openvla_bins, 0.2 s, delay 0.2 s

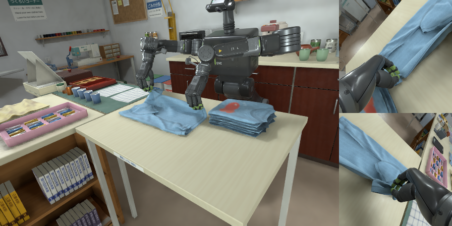R -100 -128 1070, 25 80 54, -60 57 -56, 1, tips 17 42 122, 21 58 125, 4 58 124, -12 54 122, -28 56 109. L 122 -32 911, 27 82 51, 72 -52 46, 0, tips 16 -44 122, 21 -58 125, 4 -55 124, -12 -52 122, -27 -54 109. Base. Camera 404, -11 -91 -40

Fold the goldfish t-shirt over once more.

125 132 125 130 123 124 0 128 128 128 128 128 128 128 128 128 128 128 128 128 128 128 127 130 127 130 119 123 0 128 128 128 128 128 128 128 128 128 128 128 128 128 128 128 128 128 128
